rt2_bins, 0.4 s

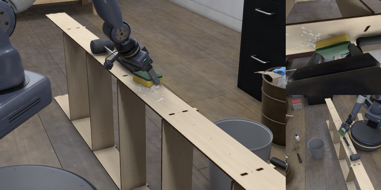R 534 -223 514, 47 -26 -84, 49 87 0, 82. Camera -762 -752 1078, 84 35 -41, 38 -92 -1

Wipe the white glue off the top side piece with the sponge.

0 108 105 128 128 128 128 69
